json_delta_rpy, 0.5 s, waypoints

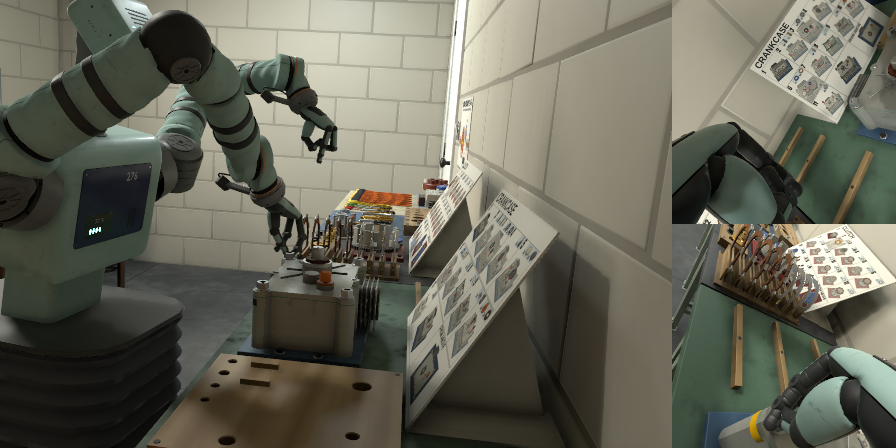R 354 172 980, -1 0 -100, 49 87 0, 0, tips 9 42 99, 16 27 95, 3 55 106. L 357 360 1143, 0 0 -100, -98 20 0, 0, tips 18 -37 67, 14 -40 105, 5 -37 62. Camera 742 -872 1241, -26 95 -18, 96 28 6

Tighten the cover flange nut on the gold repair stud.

{"right": {"position": {"x": 10.6, "y": 0.6, "z": -2.5}, "rotation": {"roll": -0.2, "pitch": -0.2, "yaw": 0.0}, "thumb": {"thumb_x": 2.3, "thumb_y": -9.8, "thumb_z": 2.4}, "index": {"index_x": 1.2, "index_y": 23.1, "index_z": 8.8}, "middle": {"middle_x": 0.7, "middle_y": -2.4, "middle_z": -2.3}}, "left": {"position": {"x": 6.6, "y": 1.5, "z": -2.5}, "rotation": {"roll": 0.0, "pitch": 0.2, "yaw": 0.0}, "thumb": {"thumb_x": 0.0, "thumb_y": 0.0, "thumb_z": 0.1}, "index": {"index_x": -0.3, "index_y": -0.5, "index_z": 0.3}, "middle": {"middle_x": 0.0, "middle_y": -0.3, "middle_z": -0.3}}}
